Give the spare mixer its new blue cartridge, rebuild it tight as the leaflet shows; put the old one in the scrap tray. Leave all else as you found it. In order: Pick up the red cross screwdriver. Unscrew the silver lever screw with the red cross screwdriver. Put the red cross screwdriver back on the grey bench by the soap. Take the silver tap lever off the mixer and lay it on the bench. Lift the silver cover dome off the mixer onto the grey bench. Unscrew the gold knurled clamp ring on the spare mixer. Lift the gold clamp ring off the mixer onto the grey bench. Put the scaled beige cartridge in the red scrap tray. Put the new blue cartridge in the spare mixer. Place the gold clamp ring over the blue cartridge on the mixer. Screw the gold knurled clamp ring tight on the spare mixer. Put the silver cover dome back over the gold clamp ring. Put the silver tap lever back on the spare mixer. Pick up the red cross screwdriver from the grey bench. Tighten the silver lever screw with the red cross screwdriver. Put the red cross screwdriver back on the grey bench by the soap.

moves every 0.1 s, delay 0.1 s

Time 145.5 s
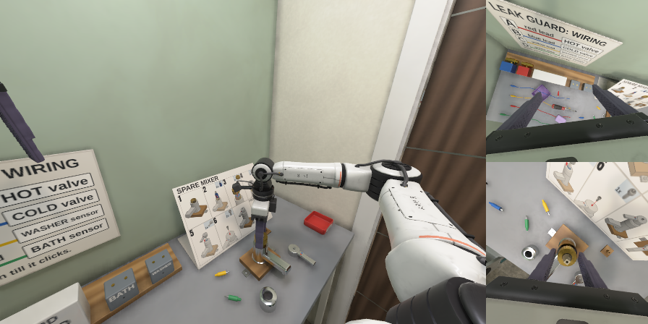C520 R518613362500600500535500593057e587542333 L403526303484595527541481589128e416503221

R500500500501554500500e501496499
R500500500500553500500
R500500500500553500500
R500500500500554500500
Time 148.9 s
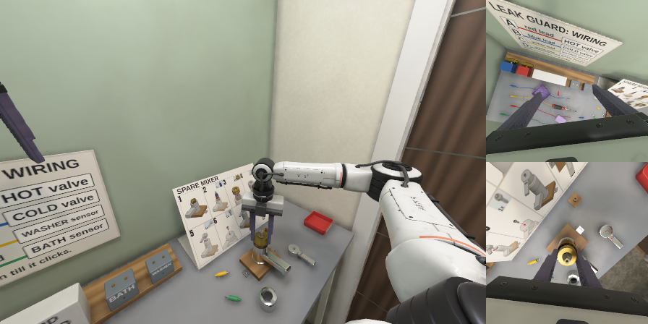C520 R518613363500600500600500495046e587541333 L403526303484595527541481589128e415503221

R500500501500449500500
R499500501500450500500
R499500501500450500500
R499500501500449500500
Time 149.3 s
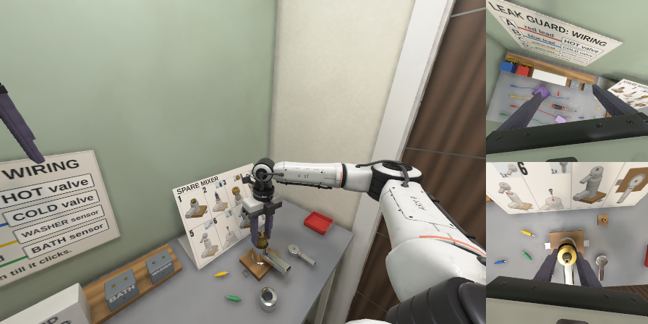C520 R518613363500600500575500566046e587542333 L403526303484595527541481589128e415503221

R499500501500449500500
R499500501500449501500e500497499
R499500501500451501500
R498498501500459501500
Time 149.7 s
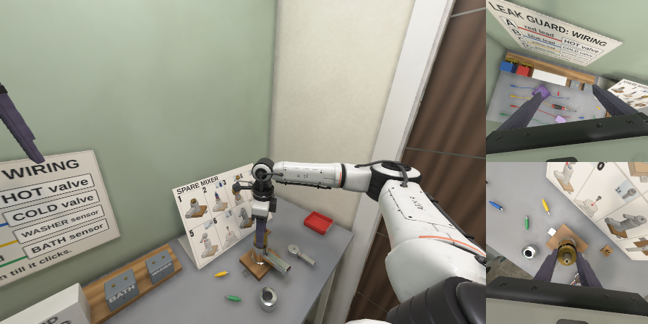C520 R518613363500600500516500599046e587541333 L403526303484595527541481589128e415503221

R498494500500470500500
R498487500501484500500
R499481500
R500476500
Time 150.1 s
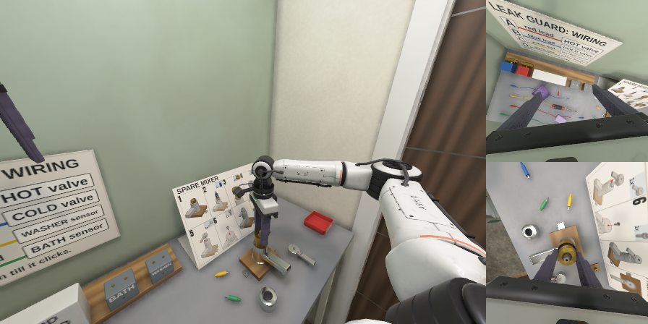C520 R518610362500600500469499595046e587541333 L403526303484595527541482589128e415503221

R500473500499500500500
R499477500
R500484499
R500492500
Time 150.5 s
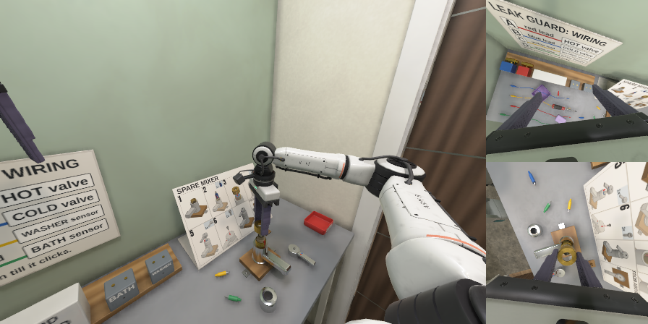C520 R518599363499600500469500595046e587539333 L403526303484595527541481589128e415503221

hold
R500500500
hold
hold
R504500504
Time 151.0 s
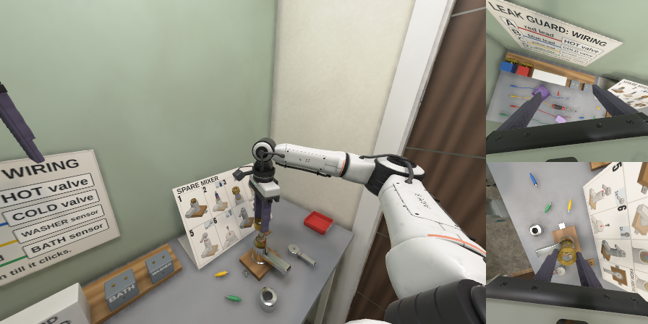C520 R518597362500600500469500595046e587539333 L403526303484595527541481589128e415503221

R508501509
R515503517
R522506524
R527511528
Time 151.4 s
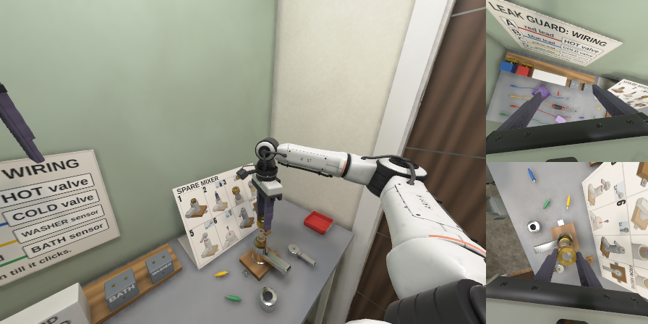C520 R523598368500600500469500595046e589540332 L403526303484595527541481589128e415503221

R528516529501500500500
R526523527
R522530524
R521534523
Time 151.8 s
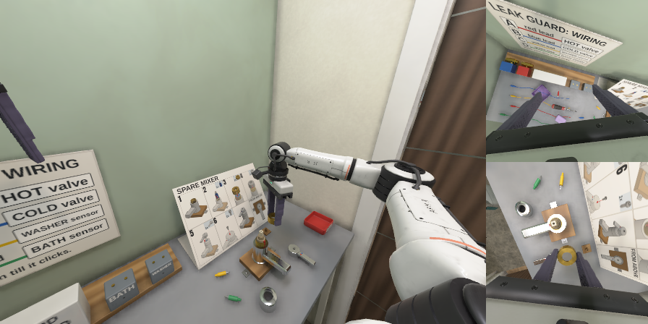C520 R534607380499600500469500595046e591543331 L403526303484595527541481589128e415503221

R521536523
R520537521e496501503 Le501500500
R519537519
R516533517
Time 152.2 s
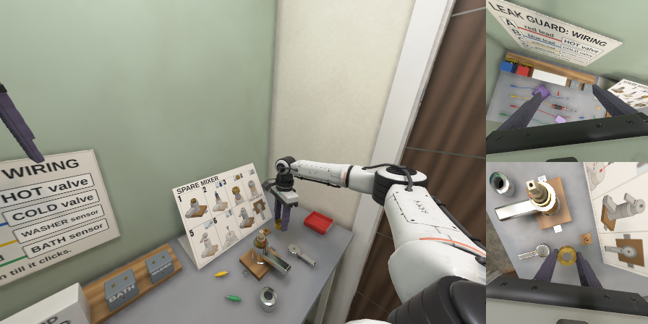C520 R542621389500600499469500595046e590544332 L403526302484595527541481589128e415503221

R513530513
R507523508
R503517503
R500510501
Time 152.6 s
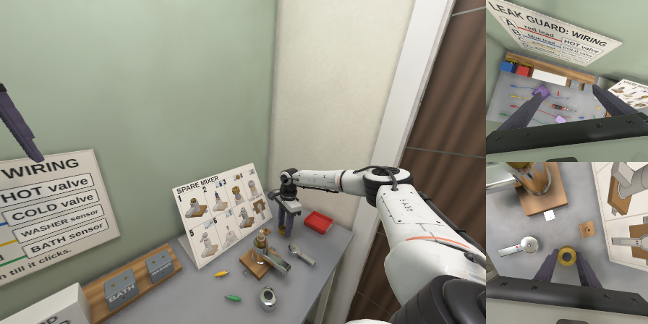C520 R548635395500600500469500595046e586545334 L403526303484595527541481589128e416503221

R500504500
R499502500
hold
hold
R499502500500500500514
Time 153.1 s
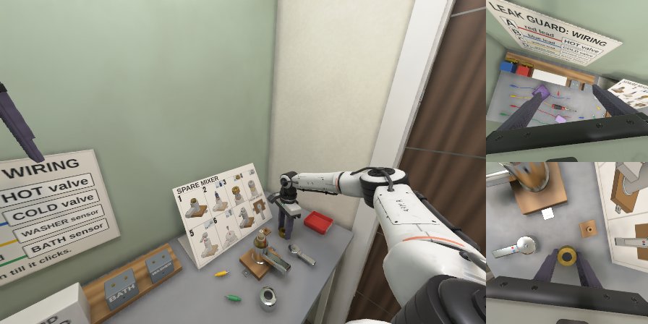C520 R548637395500600500469500595046e586546334 L403526303484595527541481589128e416503221

R499502500500500500513
hold
R500501500
R500498500
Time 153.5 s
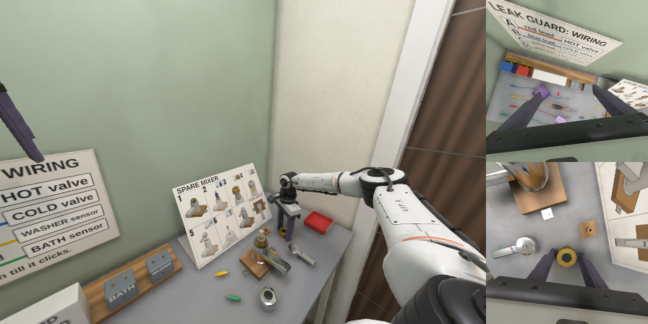C520 R548638395500600500469500595059e585546334 L403526303484595527541481589128e416503221

R501494500
R500488500
R498482499500499500500
R494477495500497500500
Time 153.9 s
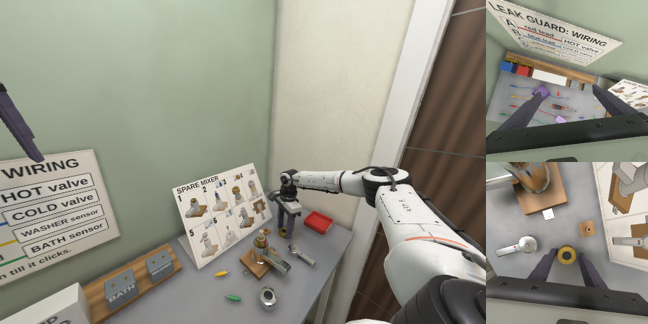C520 R548634395500600500469500595059e586546334 L403526303484595527541481589128e416503221

R489472490500496500500
R485469485500494500500
R481466482499491500500
R480465480499490500500
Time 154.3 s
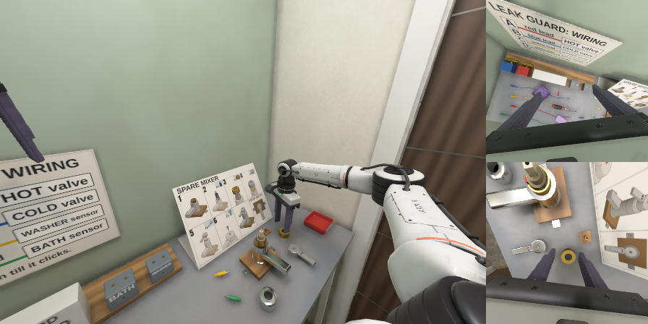C520 R541619389499600501459499591059e590544331 L403526303484595527541481589128e416503221

R480465477500490500500
R479467475500490500500
R476470473499489500500
R473477471499489500500
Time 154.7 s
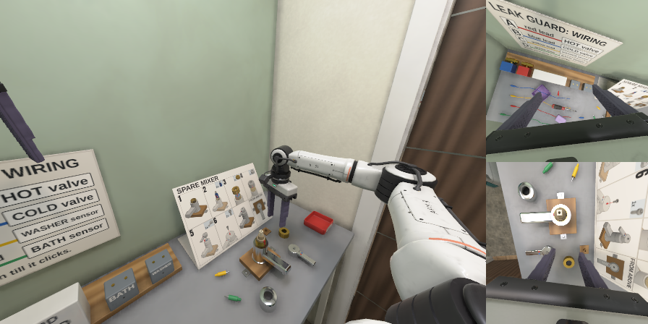C520 R533606379499600501447498585059e592542331 L403526303484595527541482589128e415503221

R472486470499490499500e492491504
R474494472499492500500
R478503476499493500500
R485510482499495500500
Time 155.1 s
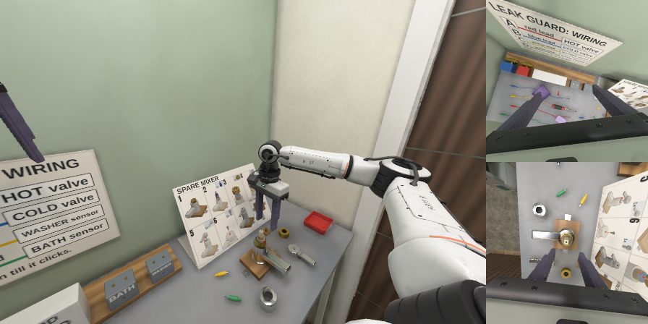C520 R522600367500600501435499576059e589540332 L403526303484595527541481589128e416503221

R491513489499497501500
R496513495
R499509499
R500504500500500500500
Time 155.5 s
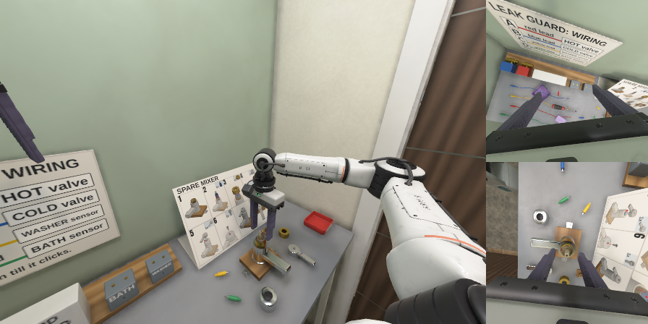C520 R518606362499600500432500574059e588540333 L403526303484595527541481589128e415503221

R500502500
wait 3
R500500500500500500460
R500500500500500500460
R500500500500500500460
hold
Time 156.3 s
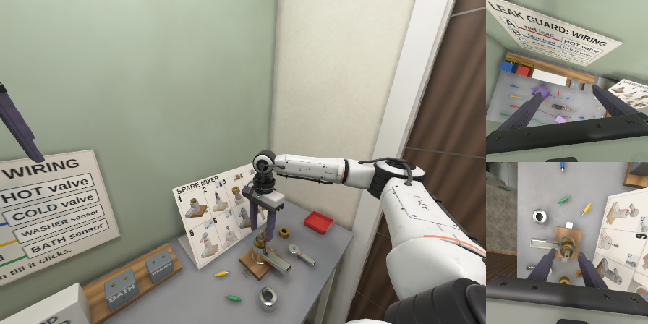C520 R518607362499600500432500573059e588540333 L403526303484595527541481589128e415503221

hold
R500499500500500500463
hold
R500500501
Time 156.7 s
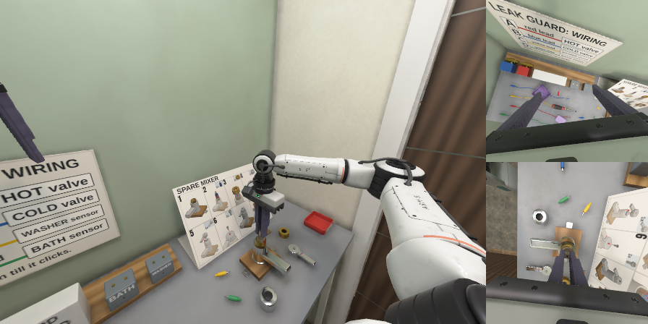C520 R518606362499600500432500573011e588540333 L403526303484595527541481589128e415503221

R500500500
hold
R500498499
R500496499
R500491500
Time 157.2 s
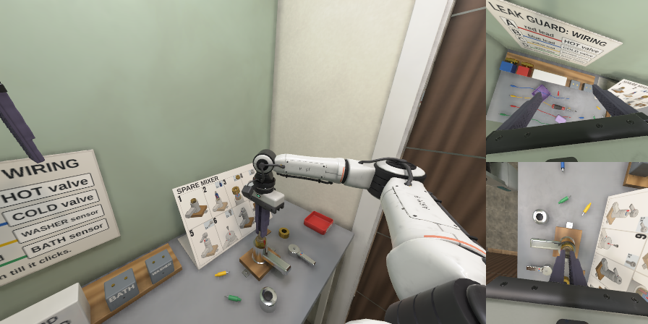C520 R518606362499600500432499573011e588540333 L403526303484595527541481589128e415503221

R500485500
R501482500
R503481501
R509484506
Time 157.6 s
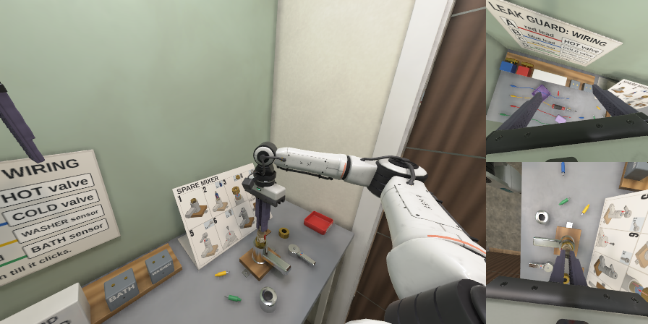C520 R519599362499600500432499573011e588539333 L403526303484595527541481589128e415503221

R519490513
R529496519
R536502522
R540508524
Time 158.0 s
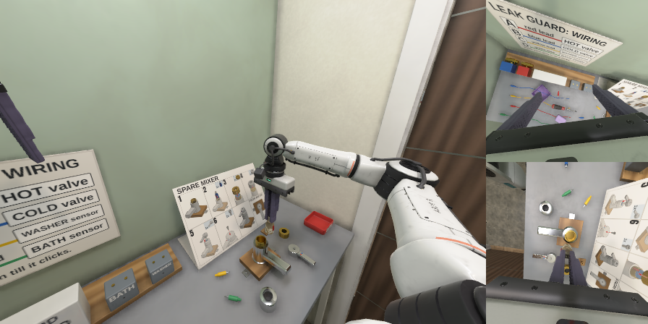C520 R528596369499600500432499573011e591540331 L403526303484595527541481589128e415503221

R542511525
R542512525
R541512525
R540512525
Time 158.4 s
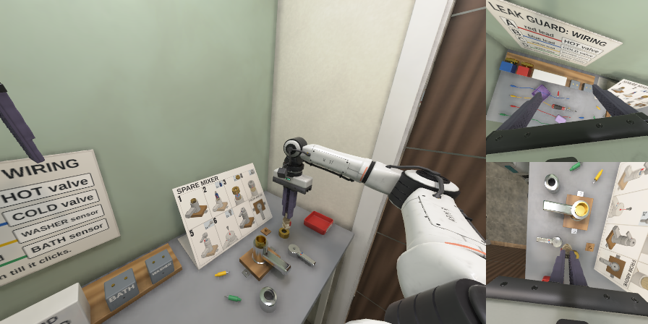C520 R549601381499600499432500573011e598545326 L403526303484595527541481589128e415503221

R540513526
R540512526
R540511525
R540512525
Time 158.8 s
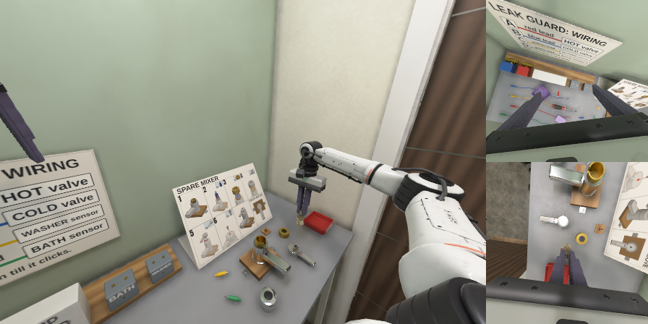C520 R565606391499600499432500573011e599545325 L403526303484595527541481589128e415503221

R540513525
R538515525
R536518523e484495512 Le501500500
R530520520
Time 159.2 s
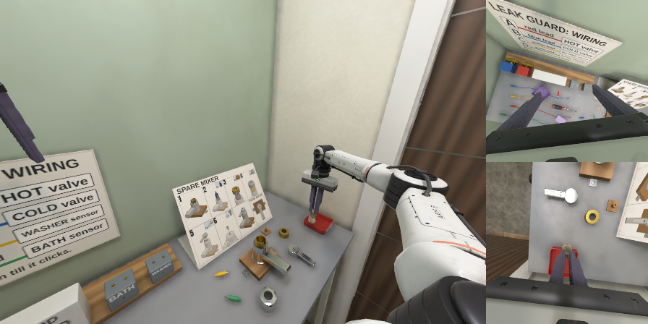C520 R582613402499600499432500573011e595545328 L403526303484595527541481589128e415503221

R522520516
R514521509
R506517505
R501512502
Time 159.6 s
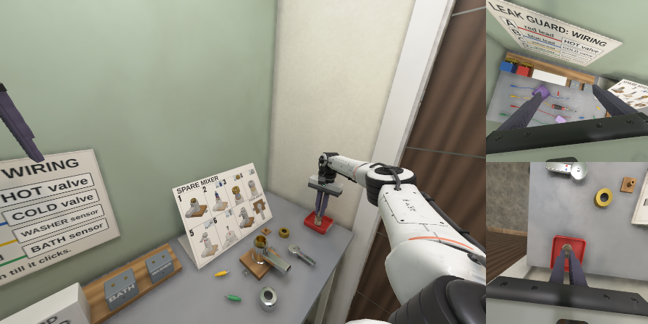C520 R591622408499600500432500573011e586545334 L403526303484595527541481589128e416502221

R499507501
R499504501
hold
hold
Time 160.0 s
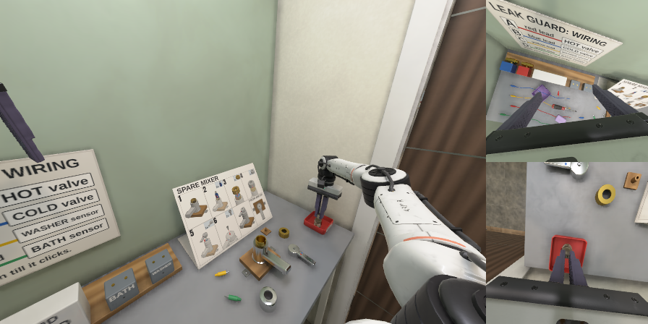C520 R591624408499600500432500573011e586546334 L403526303484595527541481589128e416503221

hold
R499502500500500500535
hold
hold
hold
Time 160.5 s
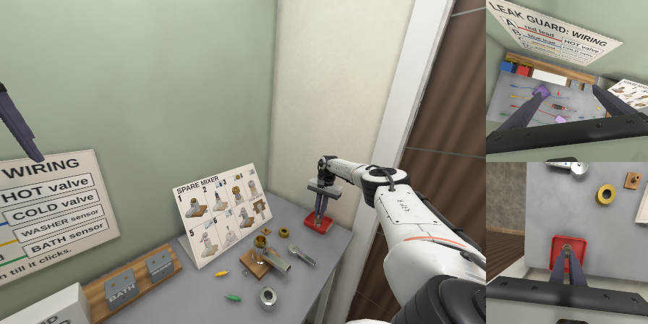C520 R591624408500600500432500573011e586546334 L403526303484595527541481589128e416503221

hold
R500500500
hold
hold
R500498500
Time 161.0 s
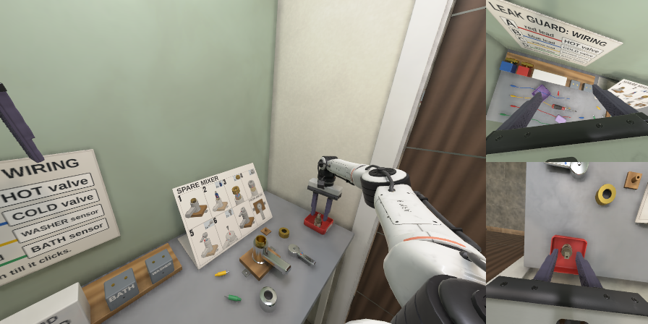C520 R591624408499600500432500573046e586546334 L403526303484595527541481589128e416503221

R500495500
R499489500
R499483500
R499477500
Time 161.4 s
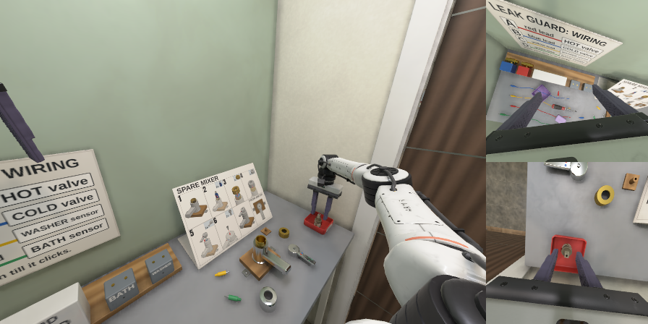C520 R591621408499600500432499573046e587544334 L403526303484595527541481589128e416503221

R500472500
R497473497
R491477493500501500500
R484483487
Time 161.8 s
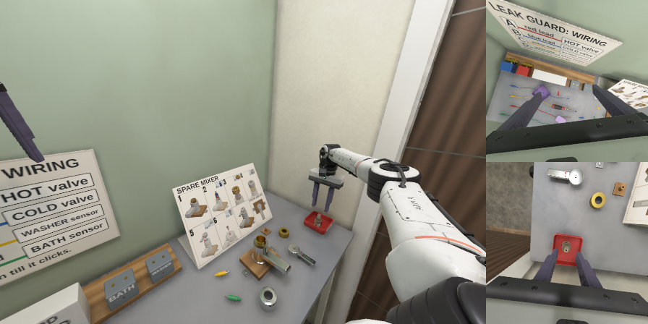C520 R590609407499600500432499574046e590542331 L403526303484595527541481589128e416502221

R476489480499502500500
R468495474499503500500
R462499470500503500500
R459501467500503500500
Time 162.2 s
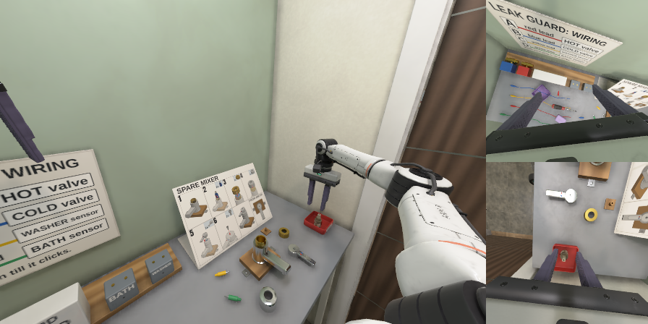C520 R580605400500600500435500576046e597544327 L403526303484595527541482589128e416503221

R458501466499504501500
R458500466498504501500
R458500466498503501500
R458500467499503501500
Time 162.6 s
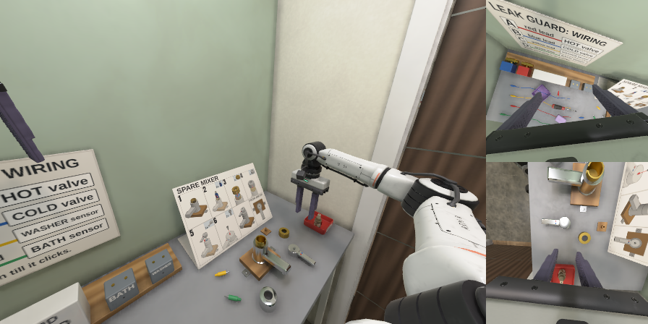C520 R560605383500600501439499579046e603547322 L403526303484595527541482589128e416503221

R459500468499503501500
R459501468499503501500
R459502467499503501500
R459501467498503501500
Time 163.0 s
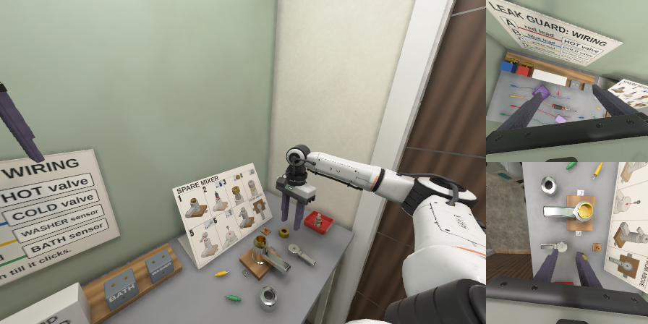C520 R544605371500600502443499582046e602547323 L403526303484595527541482589128e416503221

R459501467498503501500
R459501467499503501500e484488513 Le500500501
R459502467499504501500
R459501468500504501500
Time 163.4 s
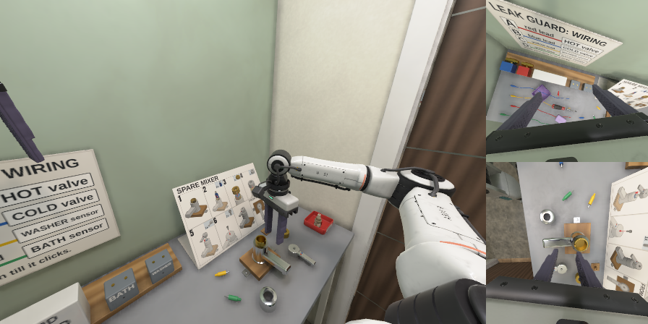C520 R526605356500600500447500585046e596543328 L403526302484595527541482589128e416503221

R461503466499503500500
R461502466499503500500
R460502467499503501500
R459502467499503501500
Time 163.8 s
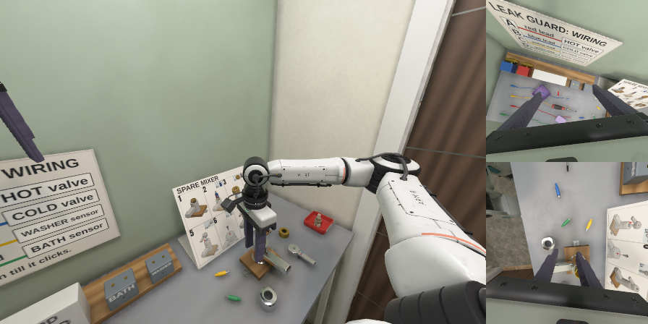C520 R508606341501600501452500588046e583536335 L403526303484595527541482589128e416503221

R459501468500503501500e457483512
R459501468500503501500e455483509
R460501467499503501500e454487506
R461501467499503501500e452490503
